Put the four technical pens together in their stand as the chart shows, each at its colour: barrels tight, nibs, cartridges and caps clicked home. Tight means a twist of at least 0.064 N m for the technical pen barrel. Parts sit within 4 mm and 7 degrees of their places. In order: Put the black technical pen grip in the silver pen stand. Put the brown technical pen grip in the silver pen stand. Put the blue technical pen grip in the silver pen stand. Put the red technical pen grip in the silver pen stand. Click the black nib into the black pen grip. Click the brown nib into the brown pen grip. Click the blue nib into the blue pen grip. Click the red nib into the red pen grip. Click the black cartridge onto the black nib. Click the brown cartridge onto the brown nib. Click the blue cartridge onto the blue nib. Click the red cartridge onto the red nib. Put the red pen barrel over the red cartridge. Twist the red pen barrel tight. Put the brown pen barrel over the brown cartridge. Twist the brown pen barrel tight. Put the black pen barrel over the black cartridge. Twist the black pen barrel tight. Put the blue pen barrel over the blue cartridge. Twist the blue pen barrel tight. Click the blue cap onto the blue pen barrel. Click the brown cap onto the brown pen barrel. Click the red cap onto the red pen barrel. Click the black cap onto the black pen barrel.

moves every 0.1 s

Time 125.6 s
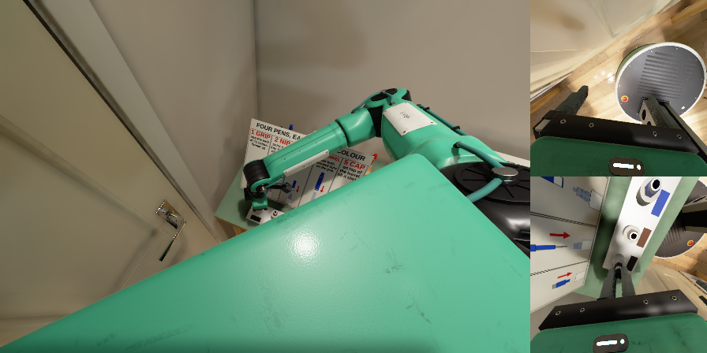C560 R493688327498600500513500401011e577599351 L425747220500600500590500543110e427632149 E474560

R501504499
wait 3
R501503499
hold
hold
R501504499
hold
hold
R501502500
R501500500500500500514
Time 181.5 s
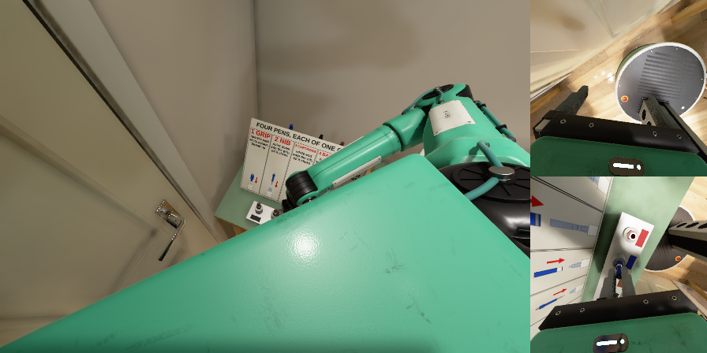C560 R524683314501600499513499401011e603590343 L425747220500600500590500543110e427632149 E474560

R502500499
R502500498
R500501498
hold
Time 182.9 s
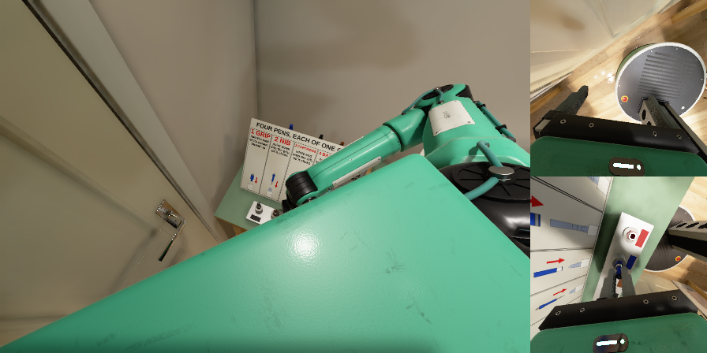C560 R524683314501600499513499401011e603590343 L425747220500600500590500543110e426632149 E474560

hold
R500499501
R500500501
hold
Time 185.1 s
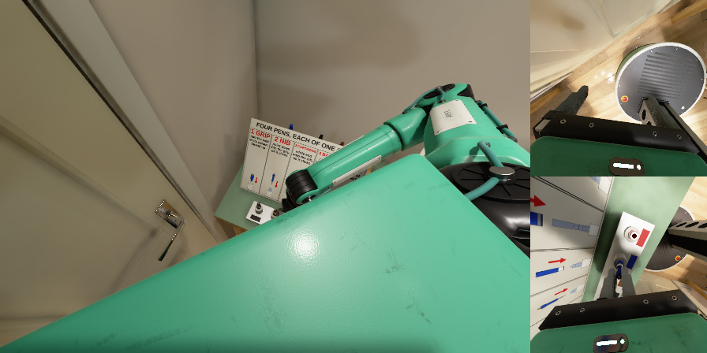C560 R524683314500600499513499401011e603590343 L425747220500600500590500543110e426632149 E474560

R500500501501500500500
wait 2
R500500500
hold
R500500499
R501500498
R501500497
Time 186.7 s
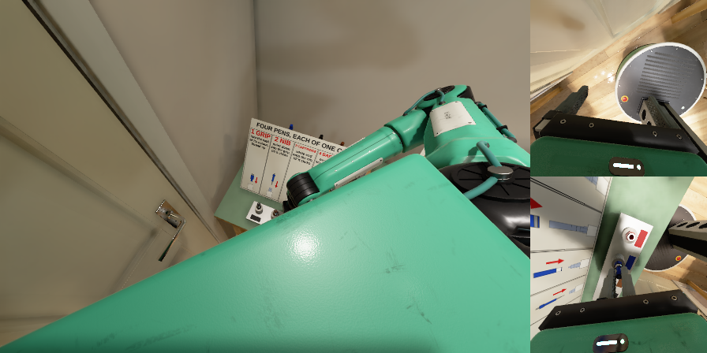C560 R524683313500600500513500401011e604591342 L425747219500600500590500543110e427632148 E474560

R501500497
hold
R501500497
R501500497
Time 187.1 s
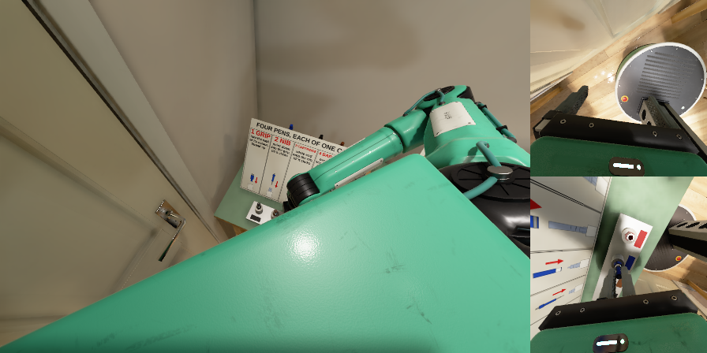C560 R525683312500600500513500401011e604591342 L425747219500600500590500543110e427632148 E474560

hold
R501500497
hold
hold
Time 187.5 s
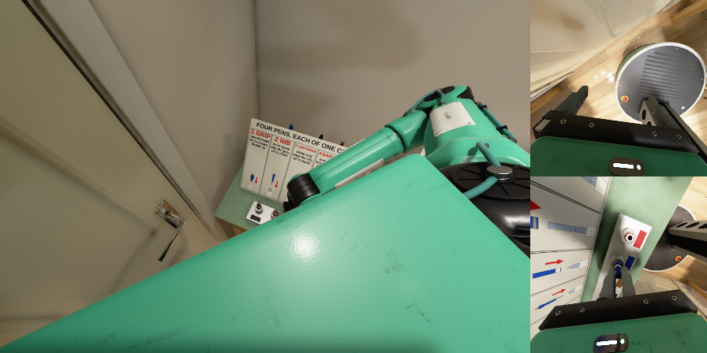C560 R525683312500600500513500401011e604591342 L425747219500600500590500543110e427632148 E474560

hold
R500500498499500500515
R500500498499500500513
hold
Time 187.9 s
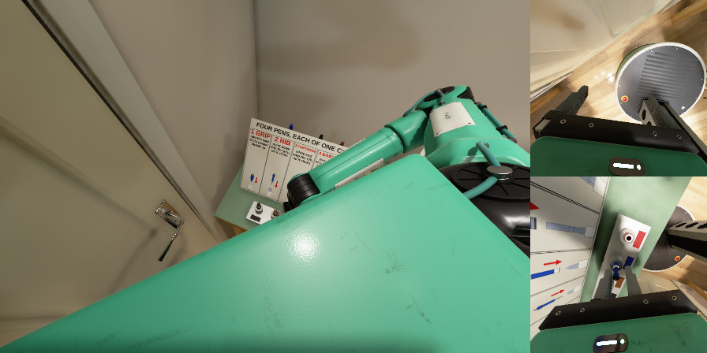C560 R525683312500600499513499401024e604591342 L425747219500600500590500543110e427632148 E474560

hold
R499500500500495500500
R499501501500489500500
R499502501500484500500
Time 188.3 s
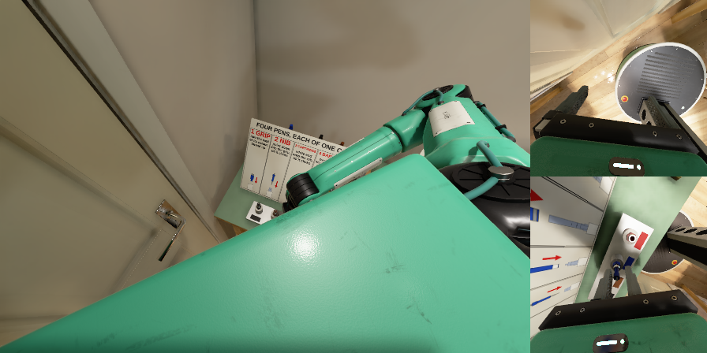C560 R524684312500600499523499403024e603591343 L425747220500600500590500543110e427632148 E474560

R499502501500482500500
R499501500500482500500
R499501500500482500500
R500501500500483500500
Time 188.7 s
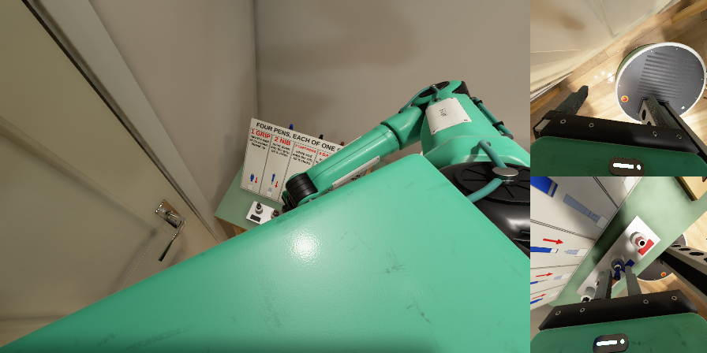C560 R524685313500600499548499412024e601589344 L425747219500600500590500543110e427632148 E474560

R500502500500485500500e494495505
R500501499500489500500e495496505
R500500499500493500500
R501500499500496500500
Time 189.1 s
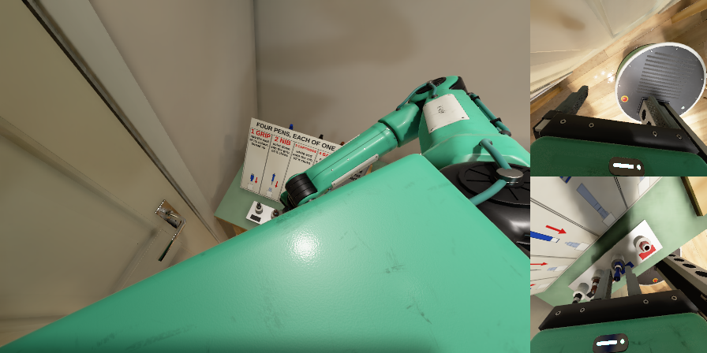C560 R524685313500600499560499420024e599588346 L425746219500600500590500543110e427632148 E474560

hold
hold
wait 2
R499499499500500500476
hold
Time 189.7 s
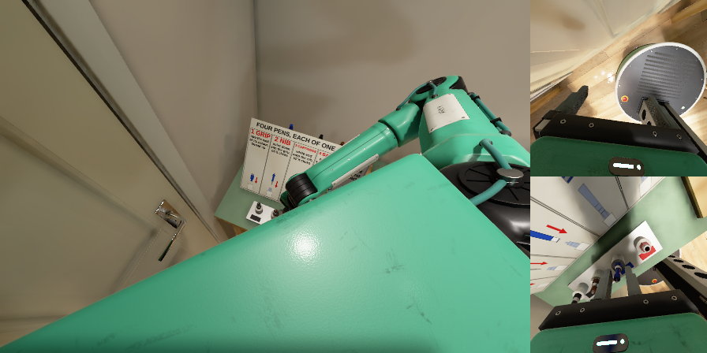C560 R524685313500600499560499420019e599588346 L425747219500600500590500543110e427632148 E474560

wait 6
R500499499
hold
hold
hold
hold
hold
R500499500
hold
hold
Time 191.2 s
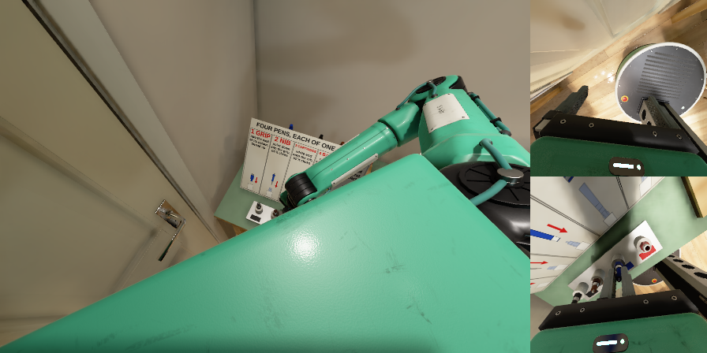C560 R524685313501600499561499420011e599588346 L425747219500600500590500543110e426632148 E474560

R500499500
hold
hold
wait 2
R499500499
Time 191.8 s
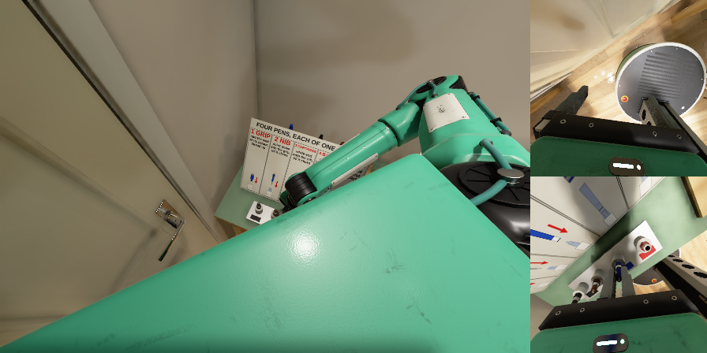C560 R524685313501600499560499420011e599588346 L425747220500600500590500543110e426632148 E474560

R499501499
hold
R500502500
R500503500
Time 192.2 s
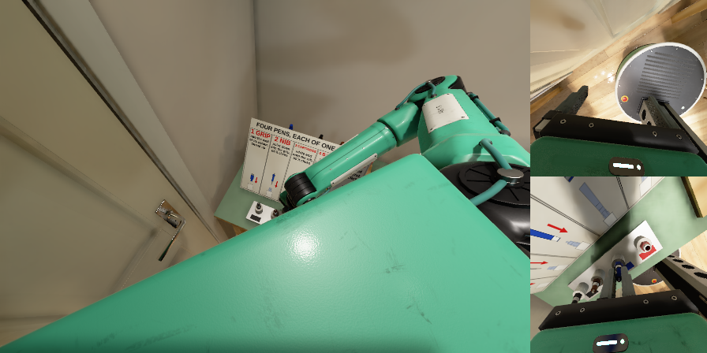C560 R524685313501600499560498420011e599588347 L425747220500600500590500543110e426632149 E474560

hold
R500504500
hold
R500499499
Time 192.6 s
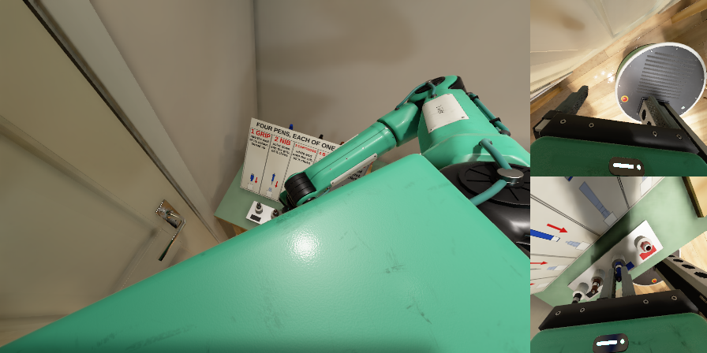C560 R524685313501600499560498420011e599588347 L425747220500600500590500543110e426632149 E474560

hold
hold
hold
hold
hold
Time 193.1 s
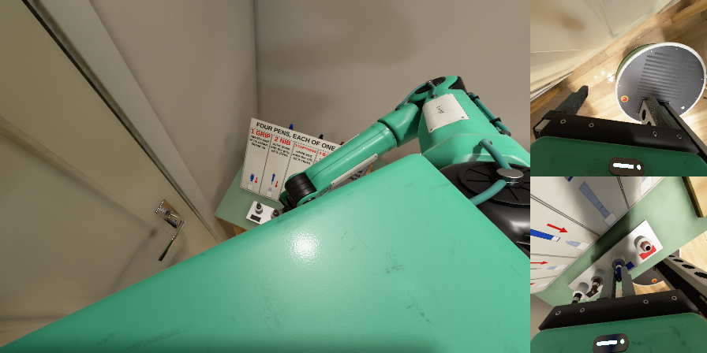C560 R524685313501600499560499420011e599588346 L425747220500600500590500543110e426632148 E474560

hold
R500500500
R500500500501500501500
R500500500500500502500
R501500500499500503500
R501500500498500503500
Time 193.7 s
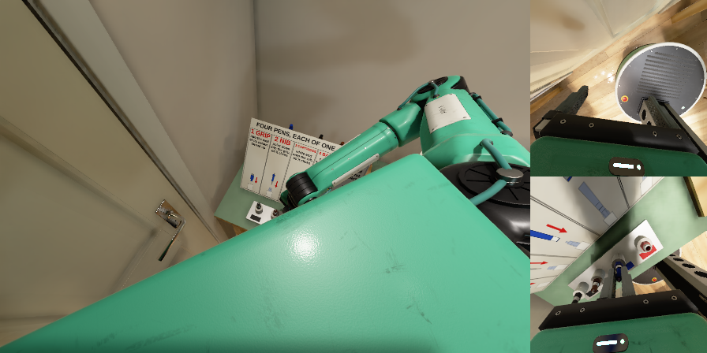C560 R524685313499600498560499420011e600587346 L425747220500600500590500543110e426632149 E474560

R500500500499500503500
R500500500499500503500
R500499499499500503500
R500499499499500503500
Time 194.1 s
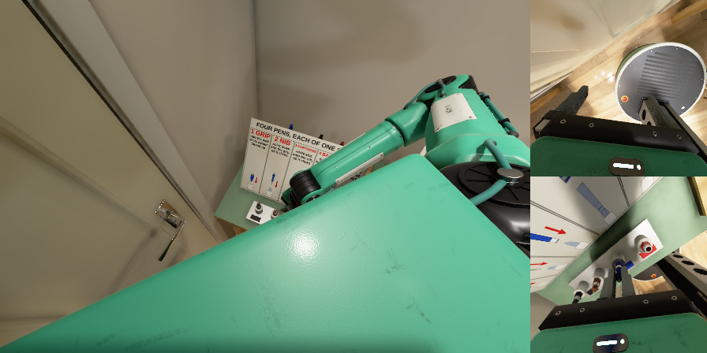C560 R524685313495600495560499420011e603586345 L425747220500600500590500543110e426632148 E474560

hold
R499500500500500500500
R499500499501500498500
R499500499502500497500
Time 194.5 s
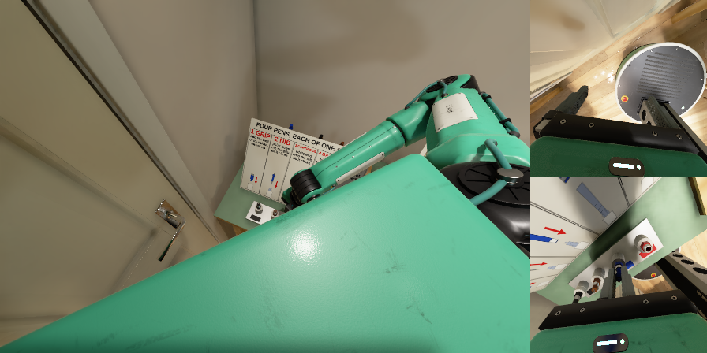C560 R524685313494600495560499420011e603586345 L425746220500600500590500543110e426632148 E474560

R499500499503500498500
R500500499503500498500
R500500499503500498500
R500500499503500497500
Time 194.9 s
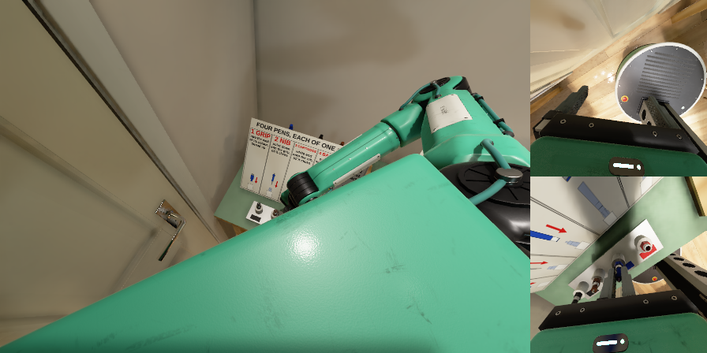C560 R524685313499600498560500420011e601588346 L425747220500600500590500543110e426632149 E474560

R500500500502500497500
R500500500502500497500
R500500500503500497500
R500500500503500497500
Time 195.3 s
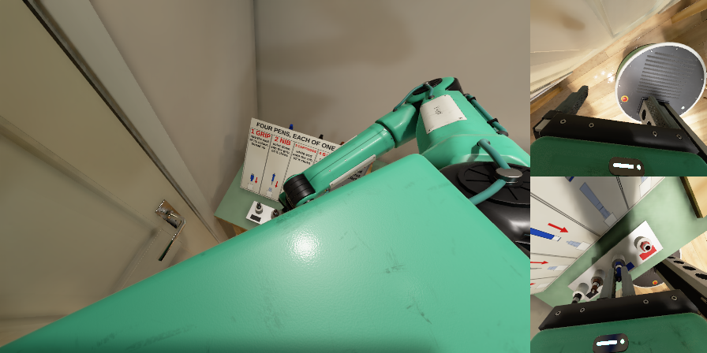C560 R524685313503600501560499420011e598589347 L425747220500600500590500543110e427632149 E474560

R500500499503500497500
R500500499503500497500
hold
R500500500
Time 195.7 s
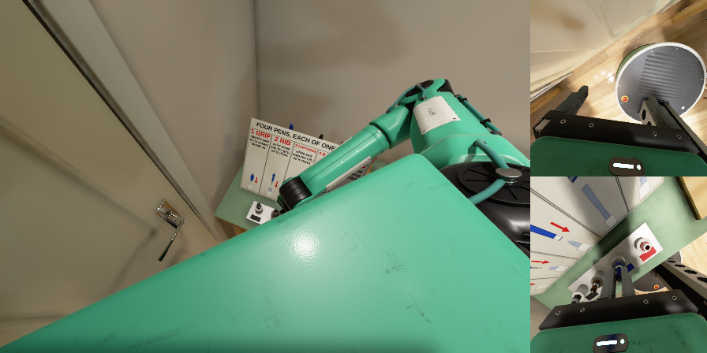C560 R523685313507600504560499420011e595591347 L425747220500600500590500543110e427632148 E474560

R500499500499500502500
R500500500498500503500
R500500500498500504500
R500499500498500504500
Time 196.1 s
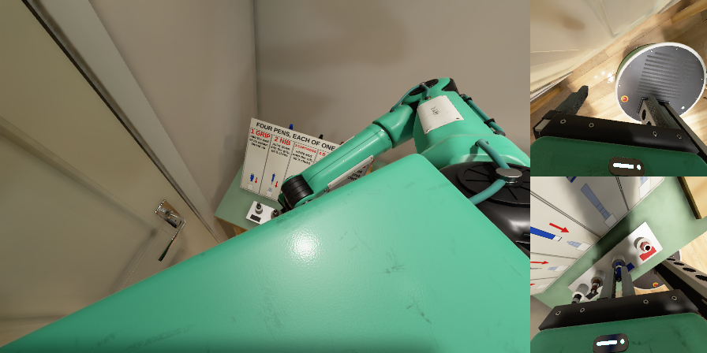C560 R523685313504600501560499420011e597589347 L425747220500600500590500543110e426632148 E474560

R500499500498500504500
hold
hold
R499500499
hold
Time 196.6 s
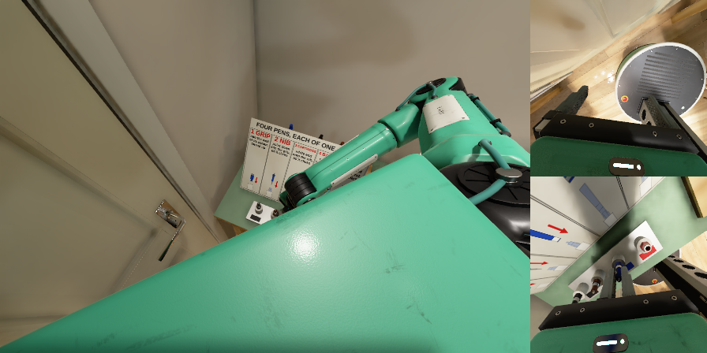C560 R524685313501600499560499420011e599588346 L425746220500600500590500543110e426632148 E474560

hold
hold
R500500500499500499500
R500500499498500497500
R500500499498500496500
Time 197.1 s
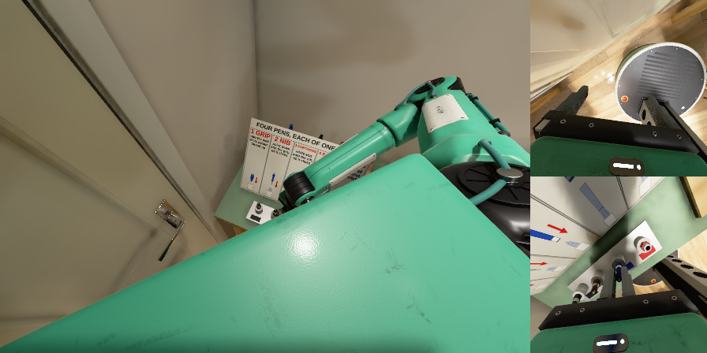C560 R524685313503600497560496420011e598588347 L425747220500600500590500543110e426632149 E474560

R500500499498500496500
hold
R501498500
R501497500500500499500
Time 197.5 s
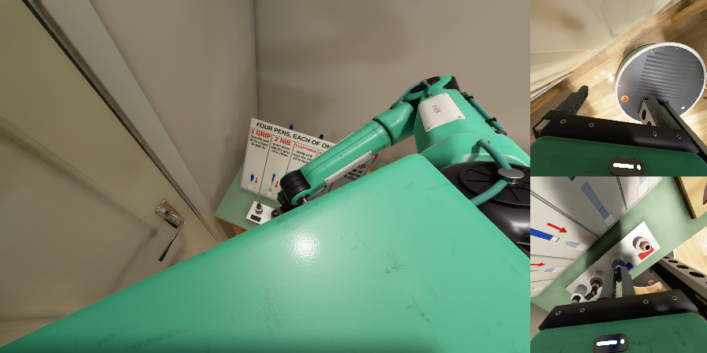C560 R524685313506600495560493420011e597588347 L425747219500600500590500543110e427632148 E474560

R500495500
R500494499
R500493499
R500494499
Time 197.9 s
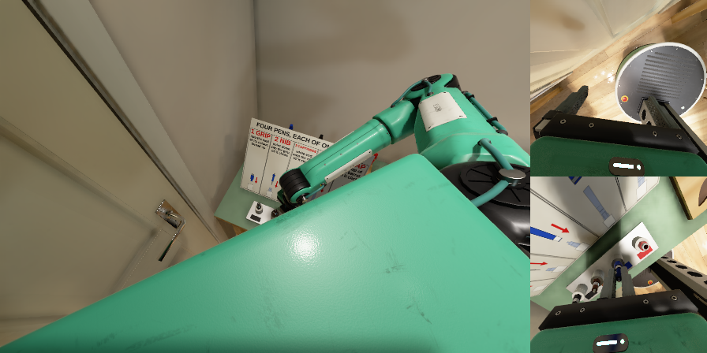C560 R524683313507600495560492420011e597588348 L425747219500600500590500543110e427632148 E474560

R500495500
R500496499502500502500
R500497498503500504500
R501498497503500505500
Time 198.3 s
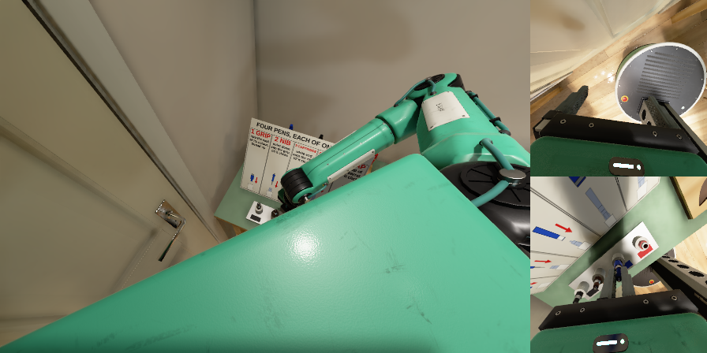C560 R523681313505600498560495420011e598587347 L425747219500600500590500543110e427632148 E474560

R502499498503500505500
hold
hold
R499499499
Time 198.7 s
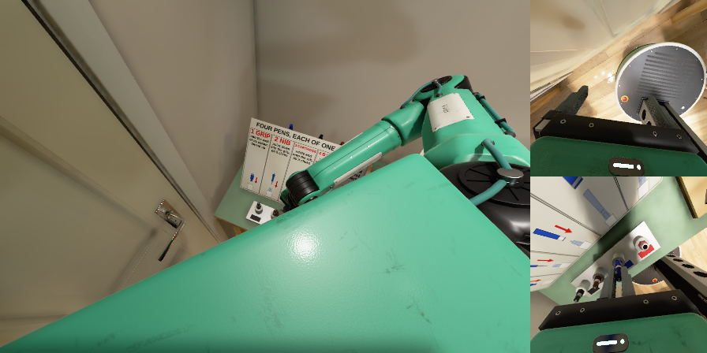C560 R524681313500600500560500420011e601587346 L425746219500600500590500543110e426632148 E474560

hold
hold
hold
hold
hold
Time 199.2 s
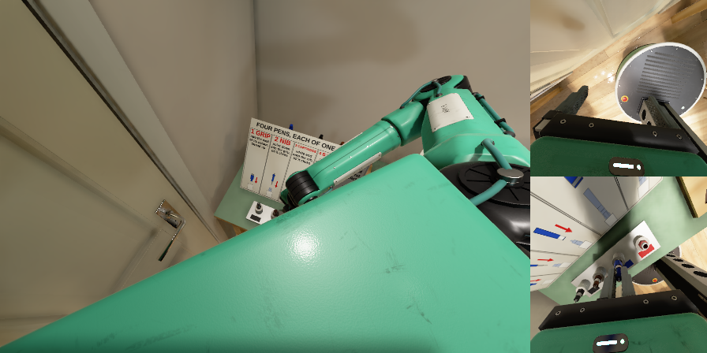C560 R524681313500600500560500420011e601587346 L425747219500600500590500543110e426632148 E474560

R500499500498500499500
R500499500495500496500
R500499500495500496500
R500499500497500497500
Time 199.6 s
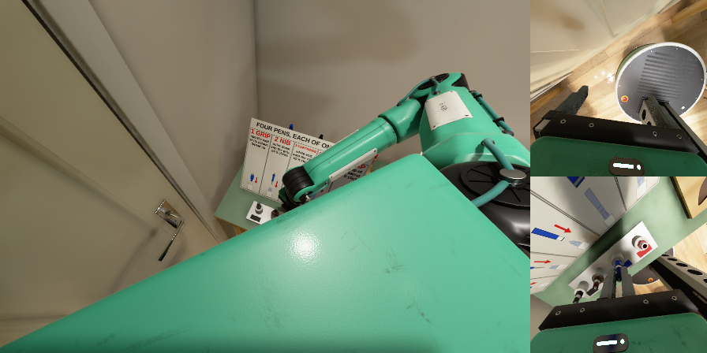C560 R524681313505600494560493420011e599586347 L425747219500600500590500543110e427632148 E474560

hold
R501500499
hold
R500501499
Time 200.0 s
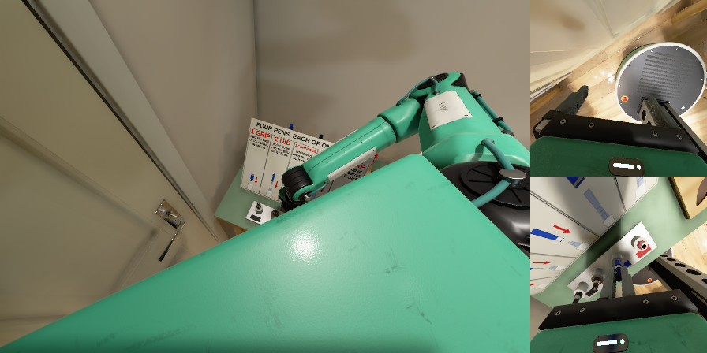C560 R524681313505600494560492420011e599586347 L425747219500600500590500543110e427632148 E474560

R500501499
R500501499
R500501499
R500502499
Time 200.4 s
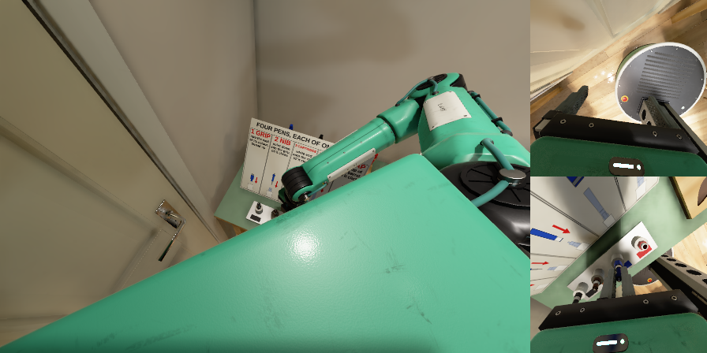C560 R524682313505600494560492420011e598587347 L425747219500600500590500543110e427632148 E474560

R500502499
R500502500
R500503500
R500503499
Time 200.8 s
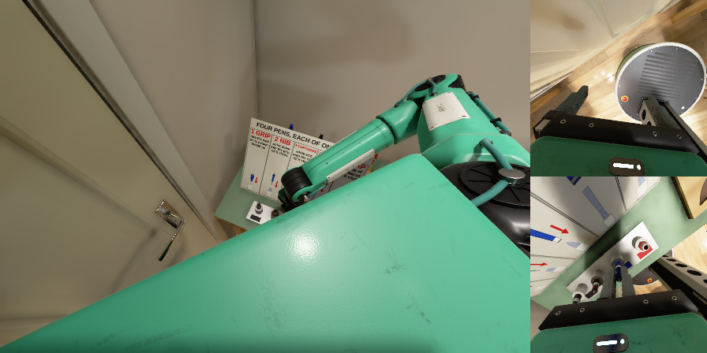C560 R524683314505600494560492420011e598587347 L425747219500600500590500543110e427632148 E474560

R500503499
R500503499
R500502499
R500501499
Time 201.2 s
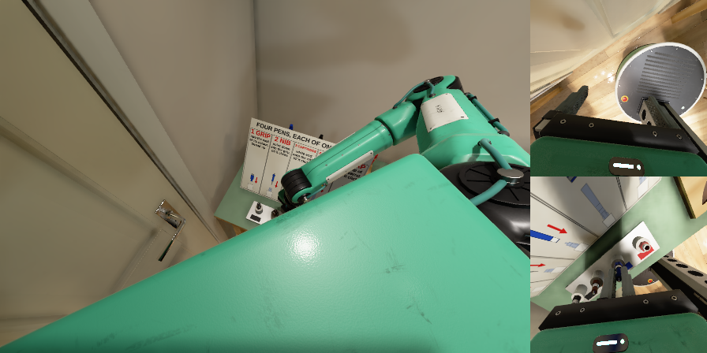C560 R524685313505600494560492420011e598588347 L425747219500600500590500543110e427632148 E474560

R500501500
R501502500
R500499499
R501499500
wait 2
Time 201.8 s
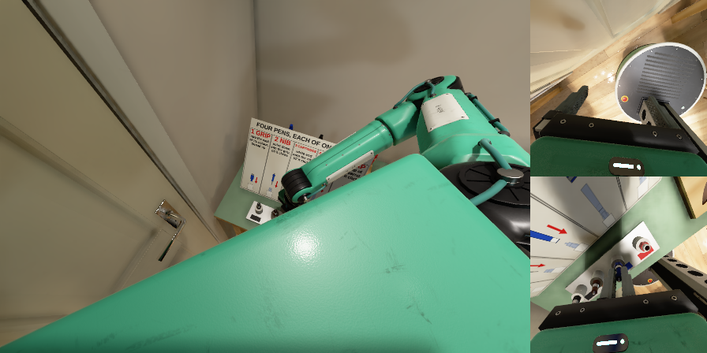C560 R524685313505600494560492420011e598588347 L425747220500600500590500543110e427632148 E474560

hold
hold
R501499499502500501500
R501499499503500503500
R501499498504500503500
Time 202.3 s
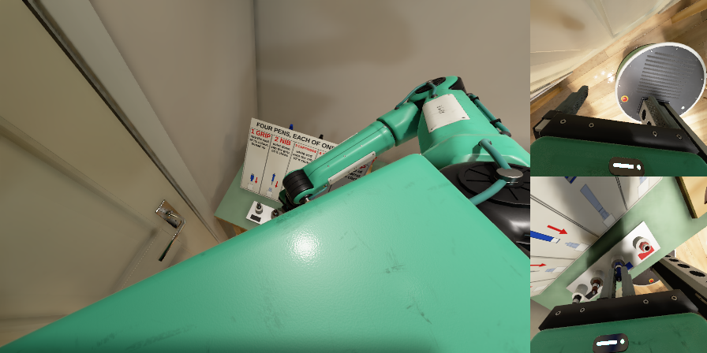C560 R524685313503600496560495420011e599588346 L425747219500600500590500543110e427632148 E474560

R501499498504500503500
R501499498504500503500
R501499498503500503500
R501499498503500502500
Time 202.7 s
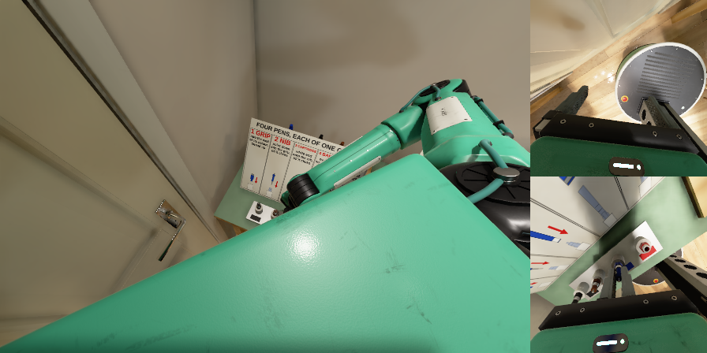C560 R524685313499600501560501420011e602589345 L425747220500600500590500543110e427632148 E474560

hold
R500499498
R500500498501500500500
hold
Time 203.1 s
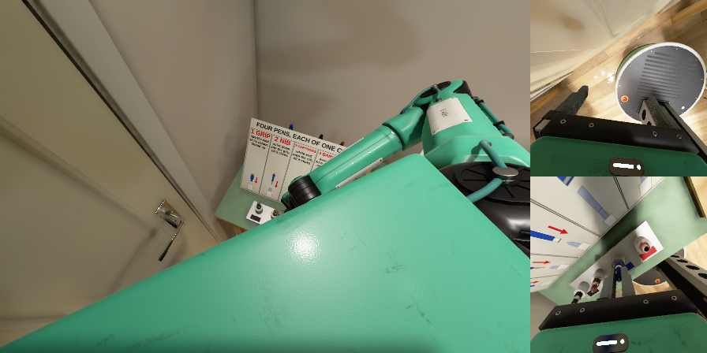C560 R524685313498600503560503420011e602589344 L425747220500600500590500543110e426632148 E474560

hold
hold
R501499498501500501500
R501499498502500502500
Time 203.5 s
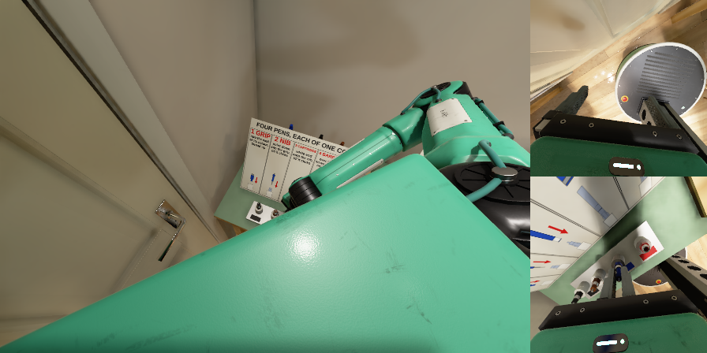C560 R524685312497600504560505420011e602589344 L425747219500600500590500543110e427632148 E474560

R501499498503500503500
R501499498503500502500
hold
hold
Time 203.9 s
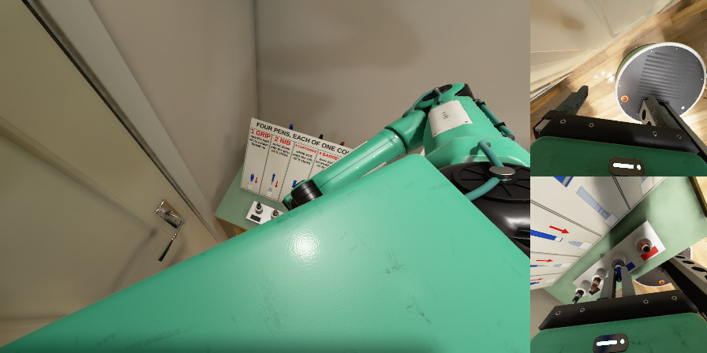C560 R525684312495600507560509420011e603590343 L425747219500600500590500543110e427632148 E474560

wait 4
R501498498
R501497498
hold
R501496498
R501495498
R501494498
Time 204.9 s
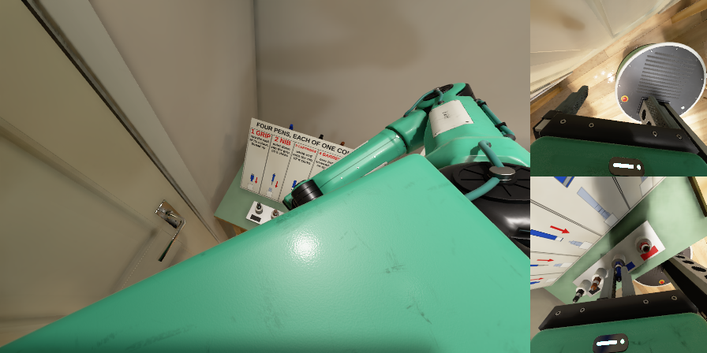C560 R525684312495600508560509420011e604590342 L425746219500600500590500543110e427632148 E474560

R501495498
R501497498
R501497498
R501496498
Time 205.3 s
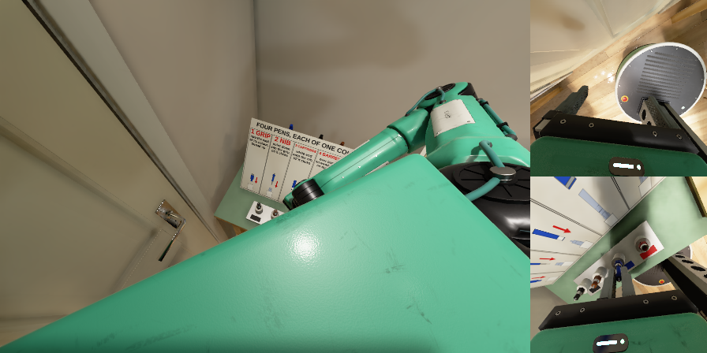C560 R525683312495600508560509420011e604589343 L425747219500600500590500543110e427632148 E474560

R501496498
R501496498
R502496498
hold
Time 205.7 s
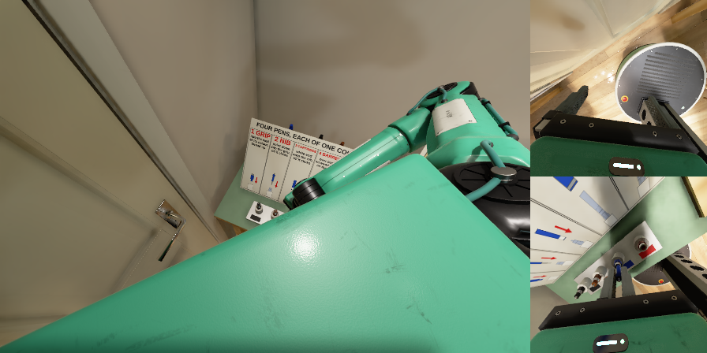C560 R525681312495600508560509420011e605588343 L425747219500600500590500543110e427632148 E474560

hold
R501499499500500500500
hold
hold
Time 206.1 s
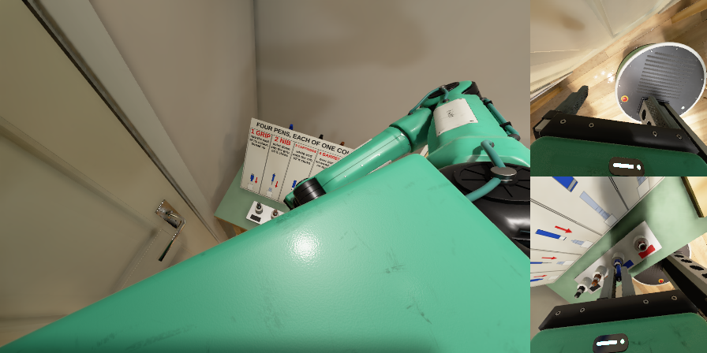C560 R525681312494600507560509420011e605588342 L425747219500600500590500543110e427632148 E474560

R499499500498500498500
R497498501497500497500
R497497502496500497500
R497496502496500497500
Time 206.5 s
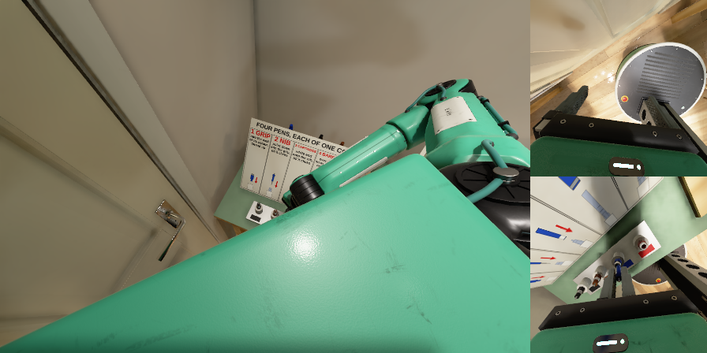C560 R524680312497600504560505420011e603588344 L425747220500600500590500543110e426632148 E474560

R498494501497504498500
R499491501498509498500
R500489500499513499500e502496501
R500488500499516500500e503496500
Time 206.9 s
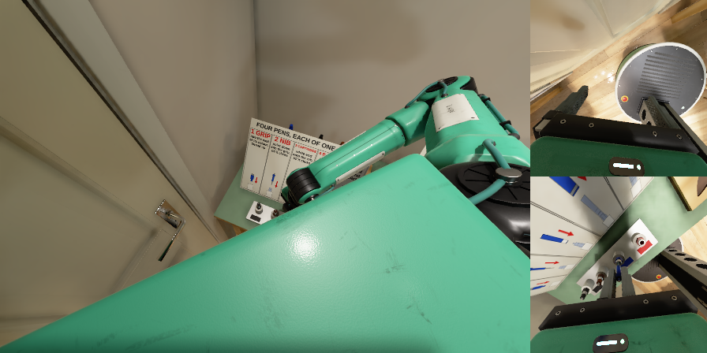C560 R524677313500600500551500414011e603586345 L425746219500600500590500543110e427632148 E474560

R500488499500518500500e505498498
R499489499500518500500
R499491499500518500500
R500492500500517500500
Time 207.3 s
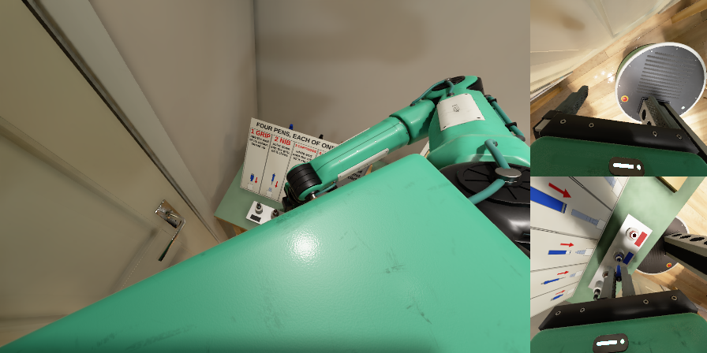C560 R523673313500600500527500404011e605586344 L425746219500600500590500543110e426632148 E474560

R500494500500513500500
R500496499500509500500
hold
hold
